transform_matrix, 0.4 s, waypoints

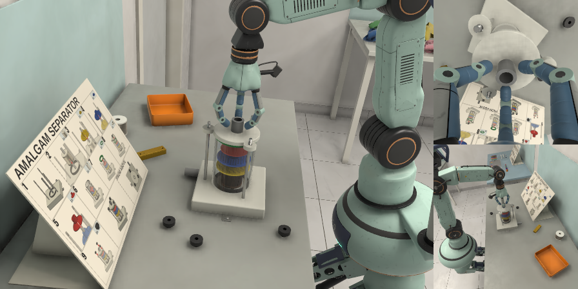R 376 54 218, -1 0 -100, 14 99 0, 42, tips 0 -29 146, 25 14 146, -25 14 146. Base. Camera 494 969 685, -7 -86 -51, -100 4 7
matrix: -0.989 0.145 -0.006 0.376 0.145 0.989 0.001 0.054 0.006 0.000 -1.000 0.218; gripper: 0.042; thumb: 0.000 -0.029 0.146; index: 0.025 0.014 0.146; middle: -0.025 0.014 0.146
base: 0.000 0.000 0.000

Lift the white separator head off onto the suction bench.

matrix: -0.990 0.143 -0.003 0.376 0.143 0.990 0.000 0.054 0.003 0.000 -1.000 0.211; gripper: 0.041; thumb: 0.000 -0.027 0.147; index: 0.023 0.013 0.147; middle: -0.023 0.013 0.147
